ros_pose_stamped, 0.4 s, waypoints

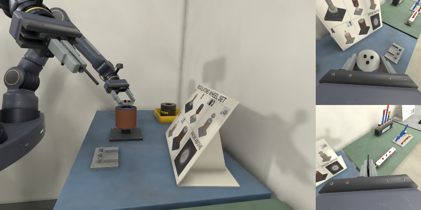R 439 -433 349, 62 -51 -59, -63 -77 0, 4. L 545 78 173, 45 -64 -62, -82 -57 0, 70. Base. Camera 520 -819 363, 19 96 -23, 98 -19 4
right_pose: {position: {x: 0.4394, y: -0.4331, z: 0.3490}, orientation: {x: 0.840, y: -0.299, z: 0.426, w: 0.154}}
right_gripper: {position: 0.0045}
left_pose: {position: {x: 0.5448, y: 0.0781, z: 0.1734}, orientation: {x: 0.798, y: -0.414, z: 0.389, w: 0.202}}
left_gripper: {position: 0.0704}
base: {forward: 0.0000, left: 0.0000, turn_left: 0.000}

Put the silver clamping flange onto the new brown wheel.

right_pose: {position: {x: 0.4393, y: -0.4328, z: 0.3492}, orientation: {x: 0.840, y: -0.299, z: 0.426, w: 0.154}}
right_gripper: {position: 0.0005}
left_pose: {position: {x: 0.5446, y: 0.0794, z: 0.1721}, orientation: {x: 0.797, y: -0.414, z: 0.390, w: 0.202}}
left_gripper: {position: 0.0604}
base: {forward: -0.0003, left: -0.0007, turn_left: 0.000}
